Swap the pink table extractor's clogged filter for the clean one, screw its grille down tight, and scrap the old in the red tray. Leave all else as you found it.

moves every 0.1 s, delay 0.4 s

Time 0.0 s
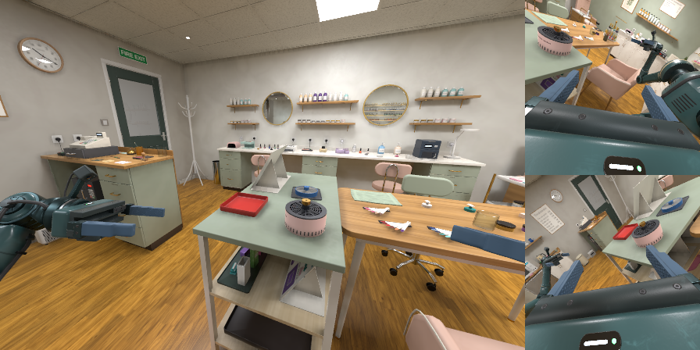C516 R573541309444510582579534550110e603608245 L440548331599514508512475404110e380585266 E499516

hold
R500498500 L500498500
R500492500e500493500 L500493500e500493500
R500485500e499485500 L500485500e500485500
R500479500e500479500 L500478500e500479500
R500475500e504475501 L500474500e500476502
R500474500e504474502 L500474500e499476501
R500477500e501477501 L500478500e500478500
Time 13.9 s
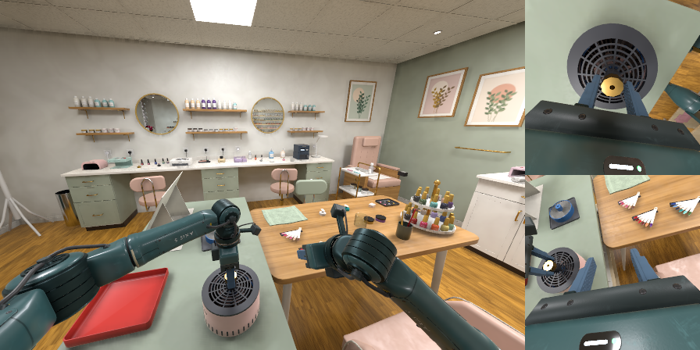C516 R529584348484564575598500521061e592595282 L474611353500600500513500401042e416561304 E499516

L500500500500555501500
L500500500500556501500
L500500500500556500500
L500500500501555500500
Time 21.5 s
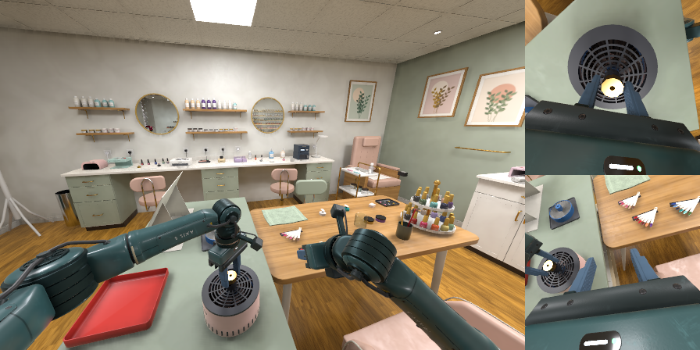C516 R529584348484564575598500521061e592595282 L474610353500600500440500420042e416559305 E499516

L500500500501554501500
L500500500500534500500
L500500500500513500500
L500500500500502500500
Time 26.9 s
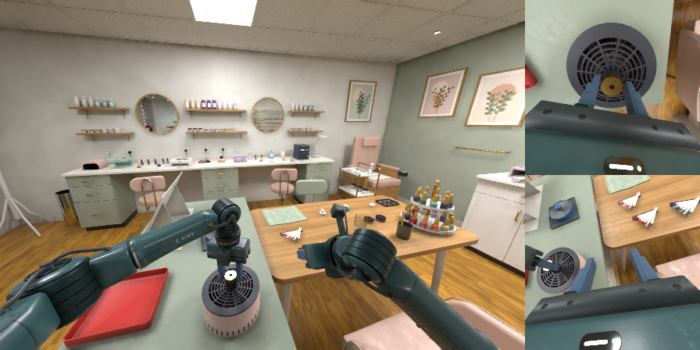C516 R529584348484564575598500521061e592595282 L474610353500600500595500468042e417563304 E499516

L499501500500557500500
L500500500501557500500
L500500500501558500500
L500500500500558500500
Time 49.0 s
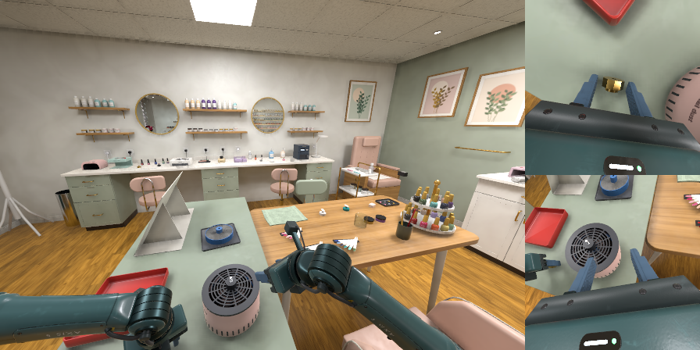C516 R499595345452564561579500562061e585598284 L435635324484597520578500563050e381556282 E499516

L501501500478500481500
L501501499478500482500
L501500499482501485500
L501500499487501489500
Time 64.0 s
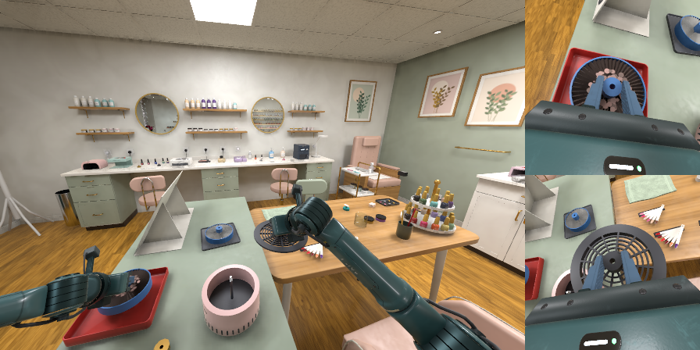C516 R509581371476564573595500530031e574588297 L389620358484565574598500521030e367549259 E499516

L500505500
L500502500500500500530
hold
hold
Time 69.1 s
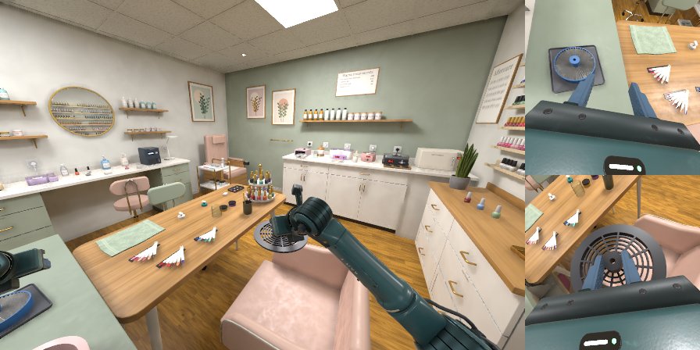C516 R509581371476564573595501530031e574588297 L344592342449563559576500565060e362550234 E499516

hold
hold
E503501
E521507
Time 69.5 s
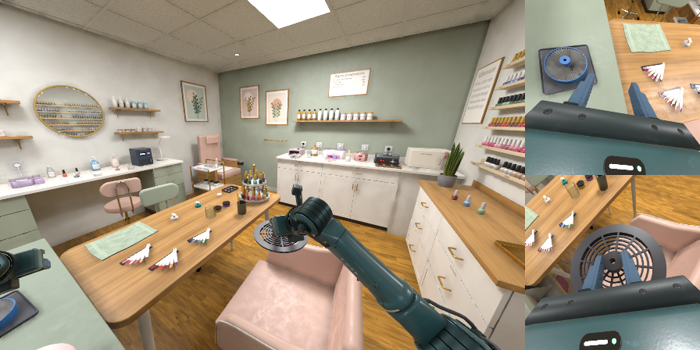C516 R509581371477564573595500530031e575588297 L344592342449563559576500565060e362550235 E499516

E552518
E586530
E611539
E619542
E607538
E578528
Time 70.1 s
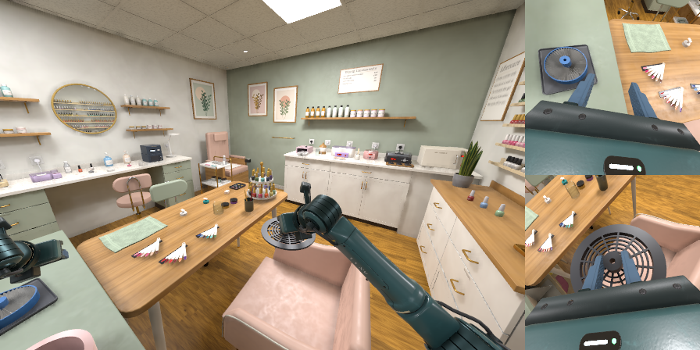C518 R520580370482564575597500523031e579587291 L353592353454563563581500559060e363549245 E503518

hold
hold
hold
hold
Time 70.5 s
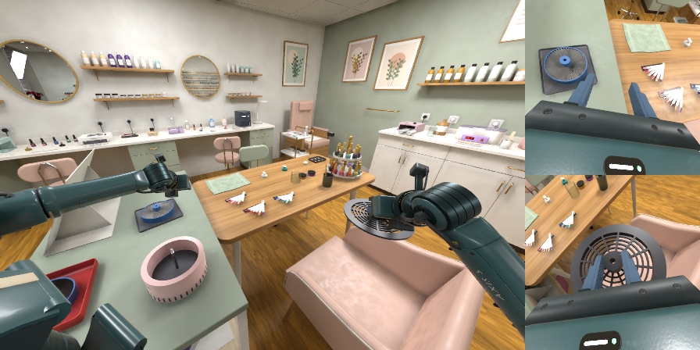C527 R582576345518564575597500477031e599584247 L426588405487563577599500516060e386545304 E530527

hold
hold
hold
L491506506
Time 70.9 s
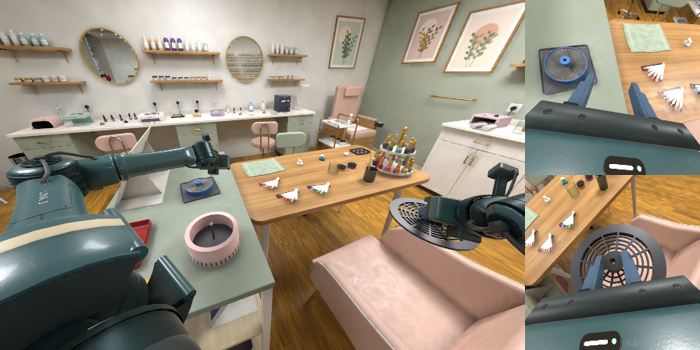C530 R599575330529564571592500462031e601582231 L454587414499563578600500501060e399544321 E539530

L480514512500499500500
L468522518500498500500
L462527523500498500500
L458529525500498500500
L458529525
L459528524500498500500
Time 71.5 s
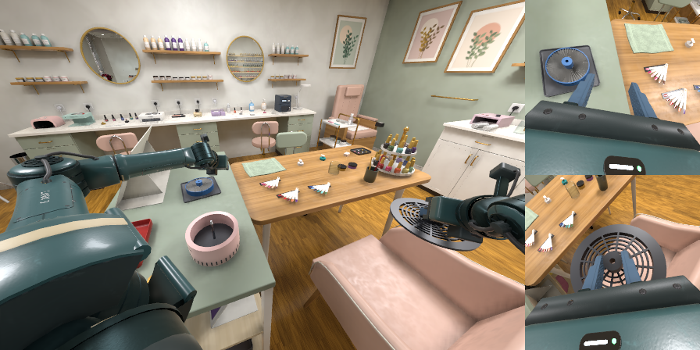C530 R599575330529564571592501462031e601582231 L450589416499563578600500501060e398544320 E539530

L462526522
L471520517501499500500
L480513512501499500500
L491507506
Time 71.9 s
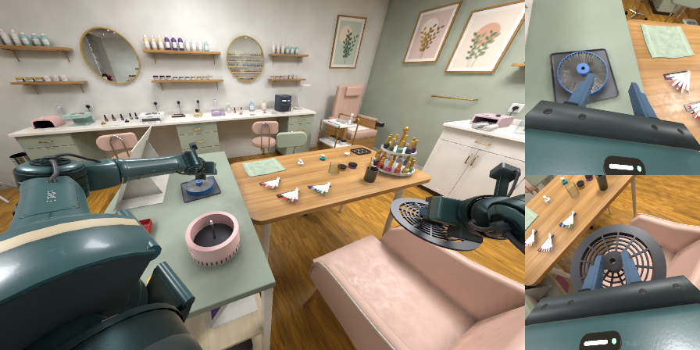C530 R599575330529564571592500462031e601582231 L433601426497563577600500504060e399545321 E539530

L497502502
hold
hold
L495505506
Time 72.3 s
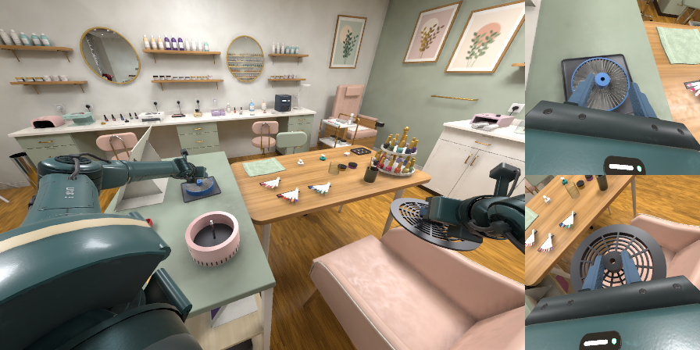C531 R599575330529564571592500462031e601582231 L420610434495563578600500506060e403546325 E539530

L490511513
L491519514
L495523512e521505515
L498520508
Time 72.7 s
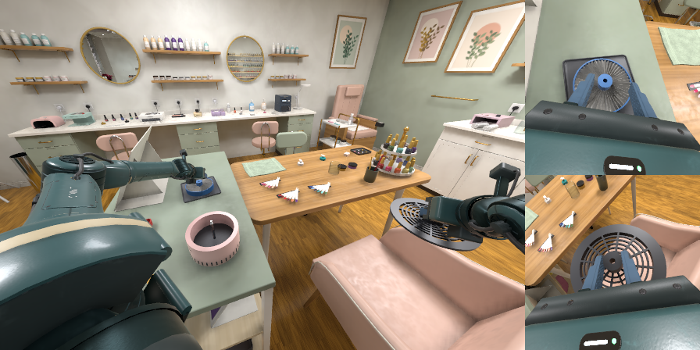C530 R599575330529564571592500462031e601582231 L419611435495563578600500506060e403546325 E539530

L499514505
L499508501
hold
L500500500
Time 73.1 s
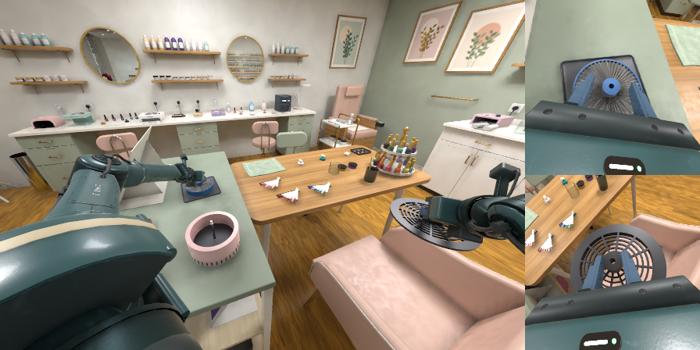C530 R599575330529564571592500462031e601582231 L416619440495563578600500506060e410548331 E539530

L500500500500500500460
L500500500500500500460
L500500500500500500460
L500500500500500500460
L500500500500500500461
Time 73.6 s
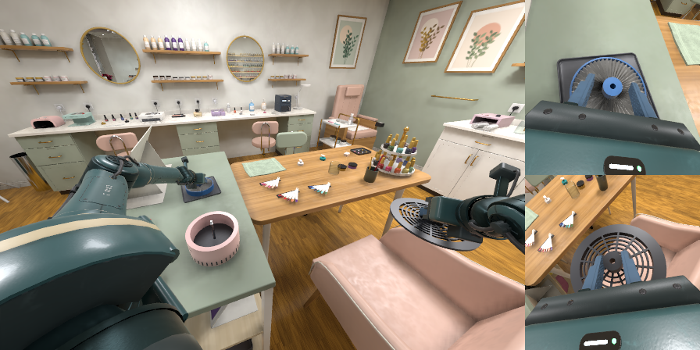C530 R599575330529564571592500462031e601582231 L416622441495563578600500506060e414550333 E539530

hold
hold
hold
L500489500
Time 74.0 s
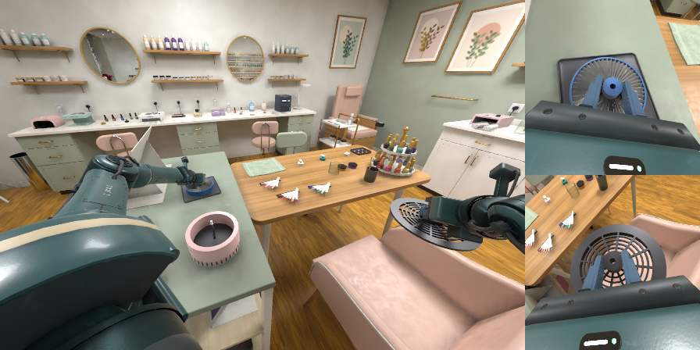C530 R599575330529564571592500462031e601582231 L416622441495563578600500506031e414550333 E539530

L500475499
L501458498
L504449496
L513449490500502500500
L523454483500504500500
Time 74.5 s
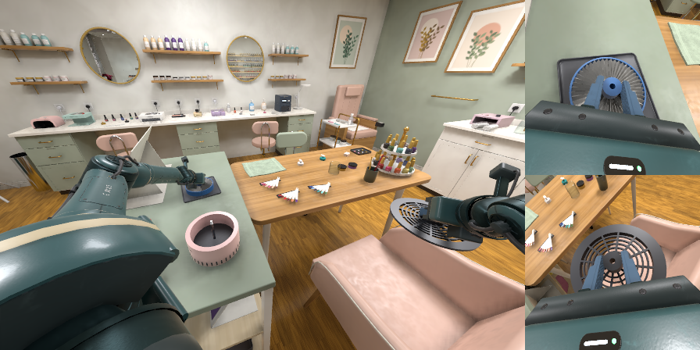C531 R599575330529564571592500462031e601582231 L416620441495563578600500506031e413549333 E539530

L532465475500505500500
L538475470500505500500
L543484467500506500500
L545491465500506500500
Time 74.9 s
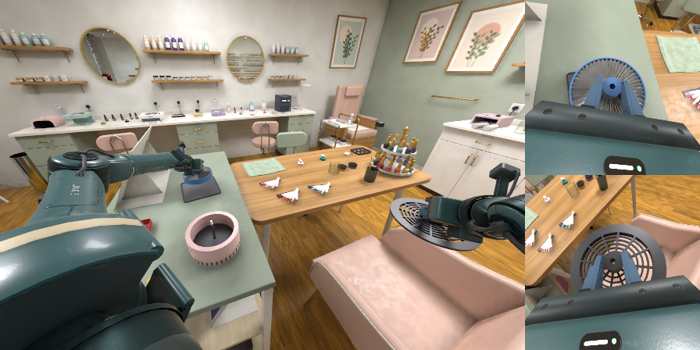C530 R599575330529564571592500462031e601582231 L418601439496563578600500505031e404545326 E539530

L546496464500506500500
L546499464500506499500
L546500464499507499500
L545500464499507500500
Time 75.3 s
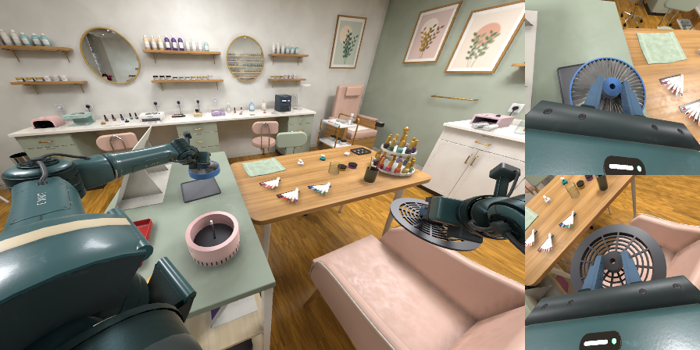C530 R599575330529564571592500462031e601582231 L436589425502563578600501497031e396545317 E539530

L546500464499506500500
L546500464500506500500
L545500465500506500500
L545499465500506500500
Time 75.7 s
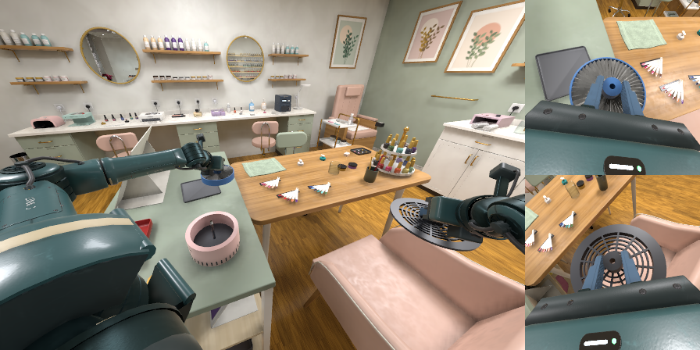C530 R599575330529564571592500462031e601582231 L452587411509562578599500489031e395545316 E539530

L543499466499506500500
L539499469499506500500
L529499476500504500500
Re500500500 L519500484500503500500e510495509
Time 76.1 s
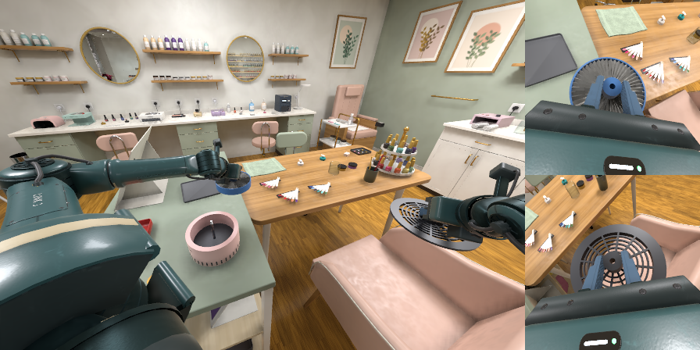C530 R599575330529564571592500462031e601582231 L471587396515563577598500480031e397544319 E539530

L510501492
hold
hold
hold
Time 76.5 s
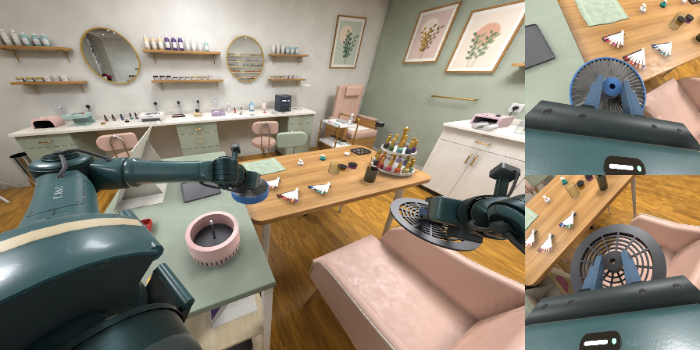C530 R599575330529564571592500462031e601582231 L488587382521563575596501472031e404543326 E539530

B500500501
B500500506
B500500516
B500500527
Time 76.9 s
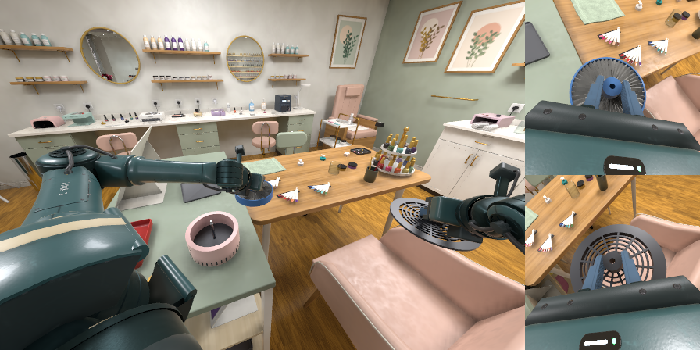C531 R599575330529564571592500462031e601582231 L490587381522563574596500471031e405542326 E539530

B500500539
B500500549
B500500558
B499500565
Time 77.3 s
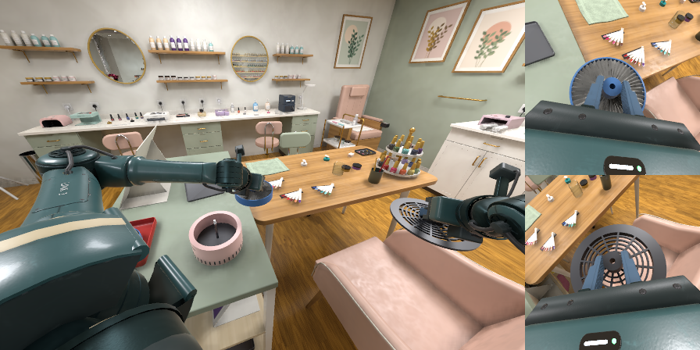C530 R599575330529564571592501462031e601582230 L490587381522563575596500472031e405543327 E539530

B499501572
B500501576
B500500580
B500500580
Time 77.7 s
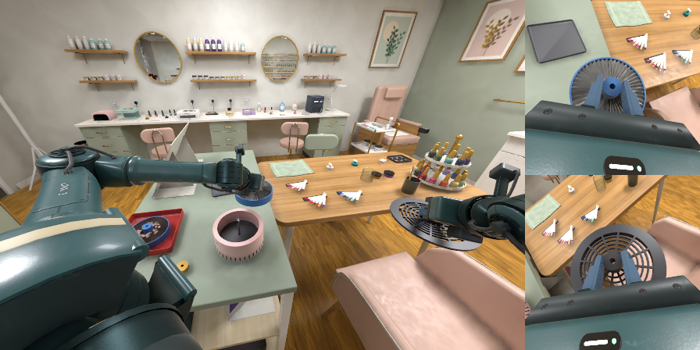C531 R599575330529564571592500462031e601582229 L490587381522563574596500471031e407543328 E539530

B499500579
B499500577
B499500573
B500500567
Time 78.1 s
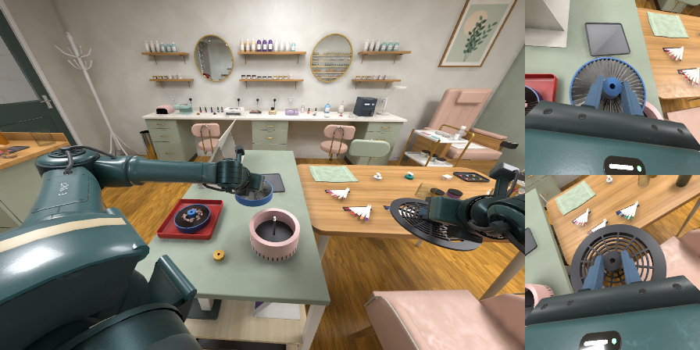C531 R599575330529564571592500462031e601582228 L490587381522563574596500471031e408543329 E539530

B500500560
B500500552
B500500542
B500500531
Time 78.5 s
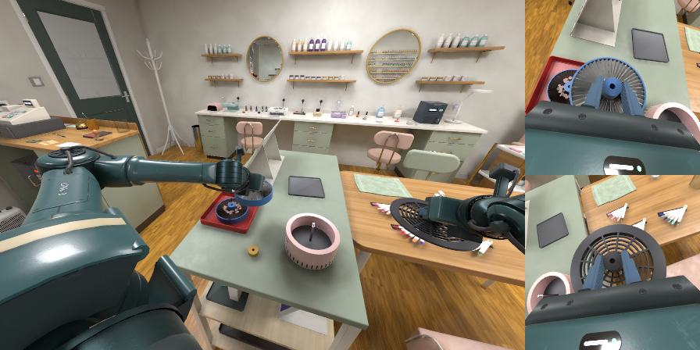C530 R599575330529564571592500462031e601582229 L490587381522563574596500471031e407543328 E539530

B500500519
hold
hold
hold
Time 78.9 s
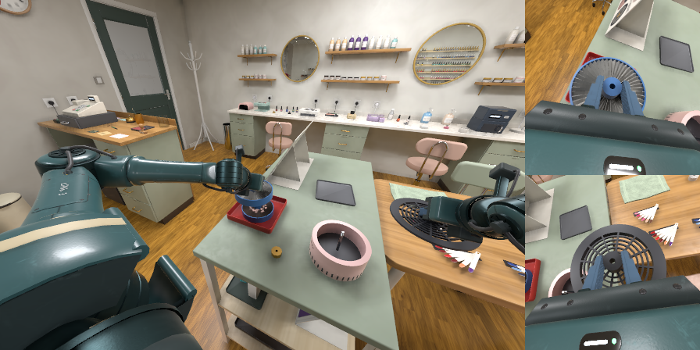C531 R599575330529564571592500462031e601582230 L490587381522563574596500471031e406543327 E539530

L506500496500503500500 B500500501
L514501491500507500500
L524502485500511500500
L532502481500514500500
